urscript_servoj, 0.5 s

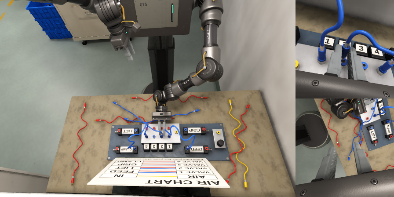R joints 133 27 -95 122 -68 32 -70, 419 -107 496, 11 21 -97, 99 -11 9, 30. L joints 69 2 -126 80 -2 -78 -52, 638 15 95, 93 2 -37, 2 -100 1, 12. Torso joints 887. Base. Camera 948 51 1048, -49 -12 -87, -5 99 -11
servoj([2.3277, 0.4762, -1.6575, 2.1230, -1.1932, 0.5654, -1.2270]) # right
rq_move(186) # right
servoj([1.2113, 0.0375, -2.1935, 1.3927, -0.0327, -1.3661, -0.9025]) # left
rq_move(227) # left
set_torso([0.887])
set_base([0.000, 0.000, 0.0000])

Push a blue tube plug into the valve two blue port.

servoj([2.3265, 0.4762, -1.6592, 2.1200, -1.1936, 0.5651, -1.2307]) # right
servoj([1.1877, 0.0089, -2.2125, 1.3384, -0.0228, -1.3484, -0.8922]) # left
rq_move(254) # left
